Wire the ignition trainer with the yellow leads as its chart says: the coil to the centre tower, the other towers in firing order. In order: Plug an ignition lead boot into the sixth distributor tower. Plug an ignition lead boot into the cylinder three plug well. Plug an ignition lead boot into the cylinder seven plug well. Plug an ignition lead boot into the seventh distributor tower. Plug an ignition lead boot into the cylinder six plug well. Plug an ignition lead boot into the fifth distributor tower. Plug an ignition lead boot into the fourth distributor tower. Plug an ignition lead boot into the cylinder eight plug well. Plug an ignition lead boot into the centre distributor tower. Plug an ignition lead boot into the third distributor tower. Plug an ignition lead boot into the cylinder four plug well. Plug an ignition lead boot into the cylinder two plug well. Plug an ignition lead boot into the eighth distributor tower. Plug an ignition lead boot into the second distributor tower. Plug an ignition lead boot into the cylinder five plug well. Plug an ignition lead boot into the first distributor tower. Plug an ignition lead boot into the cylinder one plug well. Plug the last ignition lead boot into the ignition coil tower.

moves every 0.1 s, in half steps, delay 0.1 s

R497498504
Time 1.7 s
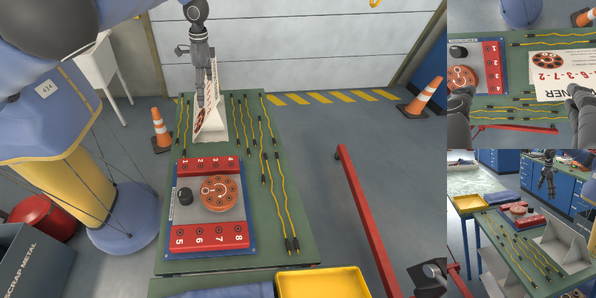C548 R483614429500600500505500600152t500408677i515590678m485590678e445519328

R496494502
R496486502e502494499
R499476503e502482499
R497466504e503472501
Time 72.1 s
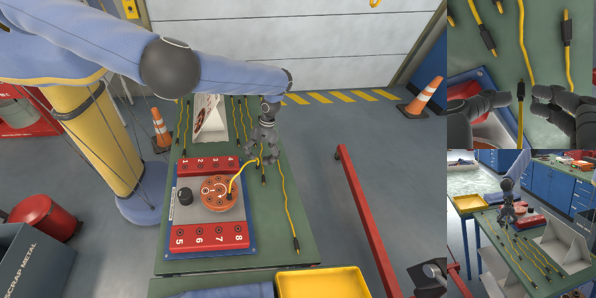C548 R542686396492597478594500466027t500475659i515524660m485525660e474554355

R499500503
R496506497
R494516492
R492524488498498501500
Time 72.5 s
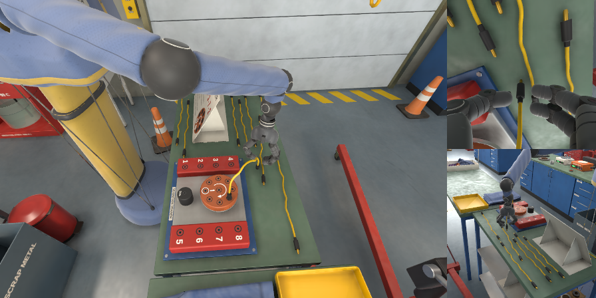C548 R542687396492597478594500466027t500475659i515524660m485525660e474554355

R491528487497496499500
R492528488499496498500
R491522491
R494510496
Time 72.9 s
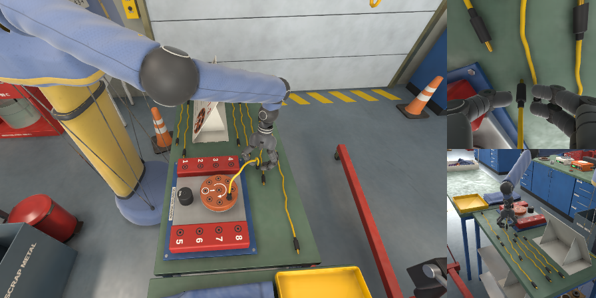C548 R540694393492597477595500468027t500475659i515524660m485525660e473558354

hold
hold
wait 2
Rt500504500i500495500m500495500
hold
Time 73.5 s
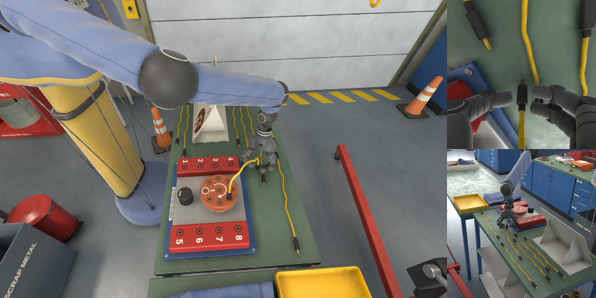C548 R540695392493597477595500468027t500475659i515524660m485525660e472559353

Rt500504500i500495500m500495500
Rt500503500i500495500m500494500
Rt500503500i500495500m500495500
Rt500503500i500495500m500494500
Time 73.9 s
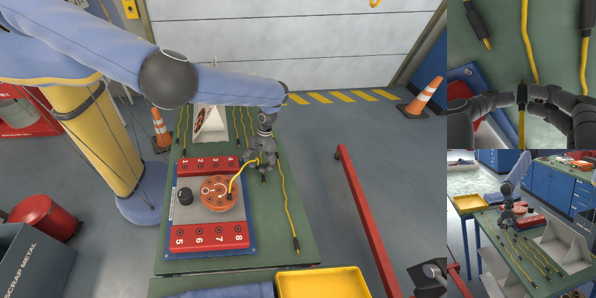C548 R540695392493597477595500468018t500479659i515519660m485519660e472559353

Rt500504500i500495500m500494500
Rt500504500i500499500m500494500
Rt500499499m500494499
Rt500503497i500496498m500497498
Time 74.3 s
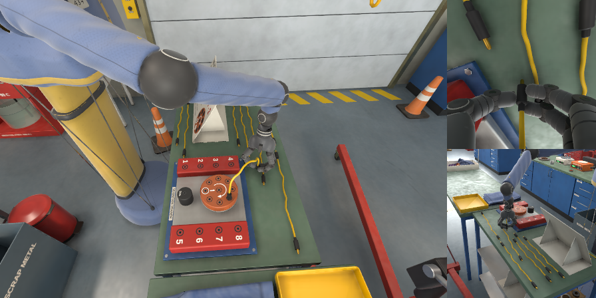C548 R540695392493597477595500468010t500482660i515516661m485513661e472559353

R499492503t500510494i500490495m500493495
R499484503t500514492i500488494m500492494
R492466502498496501500m500492495e503478496
R480444501496490500500i500487493m500491495e507442492
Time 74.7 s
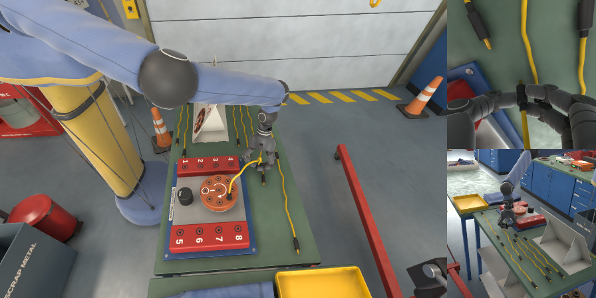C548 R540694392493597477595500468007t500483658i515515661m485510659e472558353

R458426506493478499500t500513493i500486492e504420482
R430420509489464501500e493424470
R405422508487452500500t500514492i500484491m500490495e485434463
R390428509481446498500t500516491i500483490m500489494
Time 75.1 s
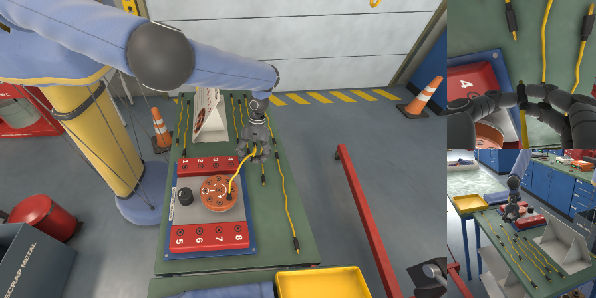C548 R531680393498596471599497485006t500483658i515515661m485509659e472542347

R382442507478446496500t500517490i500482490m500488494e492446484
R382462507478448496500
R393484501479454495500t500517490i500481489e525422544
R410510490480460497500e532444553
